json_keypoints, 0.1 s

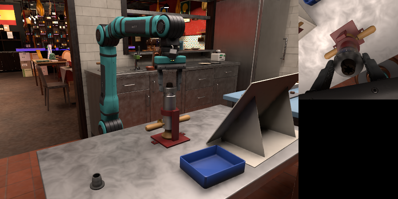R 663 -26 215, 0 0 -100, -40 -92 0, 59. Base. Camera 1229 -555 380, -77 58 -26, 61 79 -1
{"arm": {"points": [662.3, -25.9, 335.4, 678.6, 10.3, 215.4, 647.1, -62.6, 215.4]}, "base": [0.0, 0.0, 0.000]}

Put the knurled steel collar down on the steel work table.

{"arm": {"points": [662.5, -25.3, 336.0, 675.9, 6.5, 215.9, 649.4, -57.6, 216.0]}}
